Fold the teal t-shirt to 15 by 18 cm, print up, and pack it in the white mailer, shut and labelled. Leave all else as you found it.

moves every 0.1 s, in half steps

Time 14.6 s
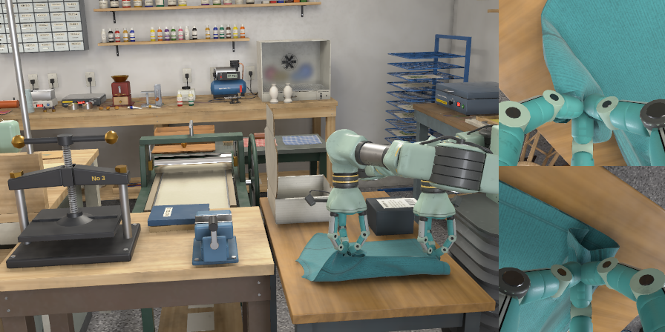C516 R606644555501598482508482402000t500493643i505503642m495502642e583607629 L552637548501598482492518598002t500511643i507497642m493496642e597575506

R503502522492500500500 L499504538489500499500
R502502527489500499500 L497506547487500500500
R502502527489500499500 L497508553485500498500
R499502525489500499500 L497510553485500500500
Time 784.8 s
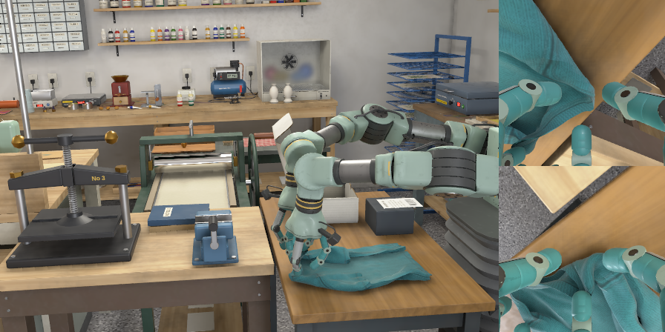C516 R522642572492599485589514544039t500473647i524514646m476514647e582576624 L524642542490599514460509409039t500527647i524486646m476486647e594576503

R507458508497506505500 L503458495498504509500
R516452510498510501500 L508452493500510506500
R527442515499512498500 L516442491499518502500
R539436518499514496500 L524436491498522501500
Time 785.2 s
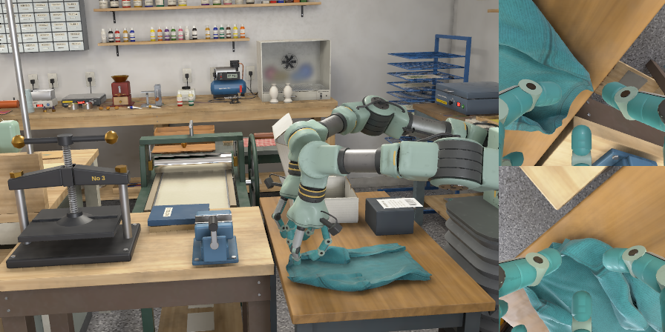C516 R523635573490598485591516539039t500473647i524514646m476514647e584570628 L525635541487598514455507411039t500527647i524486646m476486647e596571501

R549430523497516497500 L529430491496526501500
R556432527496518495500 L533432492497528503500
R559436530496518495500 L533438492497528503500
R561446530498520494500 L534444494496528501500
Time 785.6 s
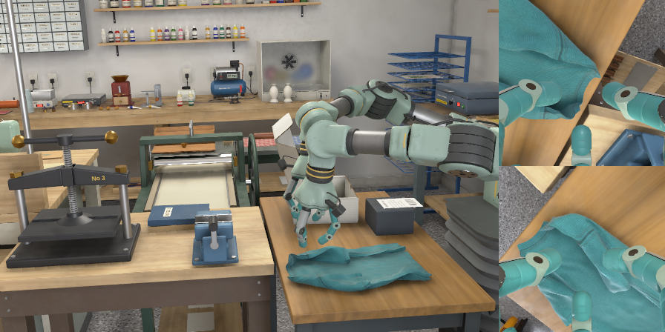C516 R531623578490598484594514530039t500473647i524514646m476514647e588560637 L529623539488598514441504419039t500527647i524486646m476486647e600564498

R566458530498522492500 L534454496496528501500
R570466531498524492500 L535462498497530503500
R580472536495528491500e531462562 L537466497497532503500
R591472539495532491500 L541468498497534503500
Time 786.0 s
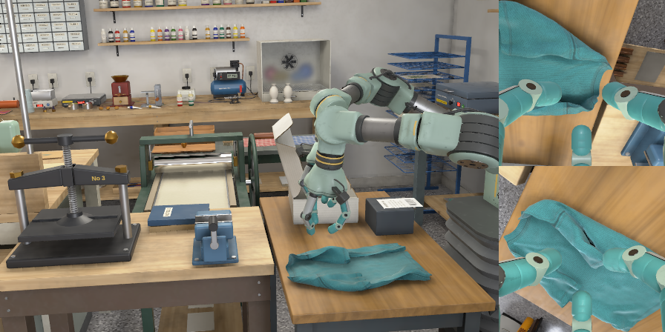C516 R543617583492598484598511516039t500473647i524514646m476514647e593553647 L535617539489598514428502431039t500527647i524486646m476486647e603559495

R601474543495534491500 L545468497497536503500
R606476545495536489500 L548470498497536503500
R608478545495536489500 L548472498497536505500
R608478545495538489500 L545474497497536503500
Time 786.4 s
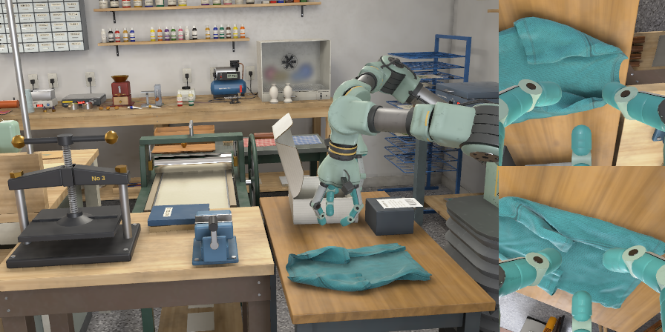C516 R560613591493598482600506494039t500473647i524514646m476514647e601547661 L542612538490598514415499448039t500527647i524486646m476486647e607555490

R605480543495536489500 L541476498497536503500
R598482539497532489500 L539478497497532503500
R586486535497528490500 L535482498497528503500
R574488530497524490500 L531484499497524503500
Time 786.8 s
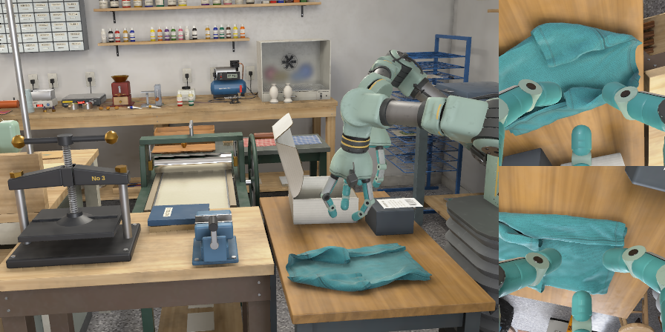C516 R577610598495598480597500474039t500473647i524514646m476514647e609544673 L549608538490599514406496466039t500527647i524486646m476486647e611552487

R555492523498518494500 L524488497499518502500
R538494516498512494500 L516492499500512500500
R521496508 L510494499500506500500
R511496503499504498500
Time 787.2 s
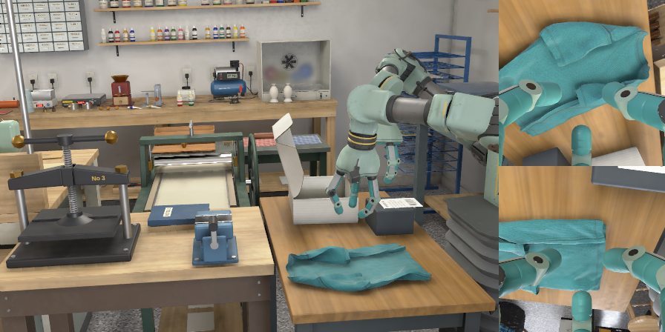C516 R584609602497598480594496466039t500473647i524514646m476514647e613544678 L552607538491599514404495474039t500527647i524486646m476486647e612551485

hold
hold
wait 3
R501498498
hold
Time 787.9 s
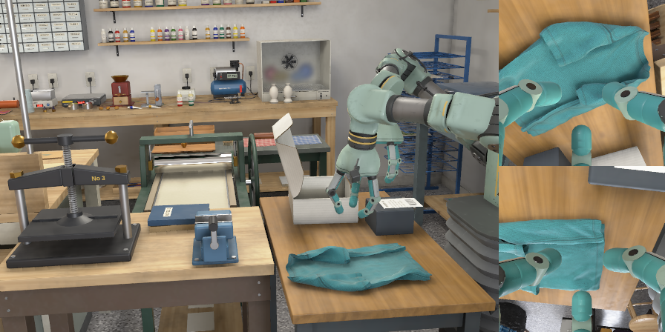C516 R585609602497598480594496465039t500473647i524514646m476514647e614544678 L552607538491599514403495474039t500527647i524486646m476486647e613551485

hold
hold
hold
R506500492501496502500t500501500m502499500 L504502499500498500500
R509504481502492501500t500507497i492495497m510494496 L503506497500496500500
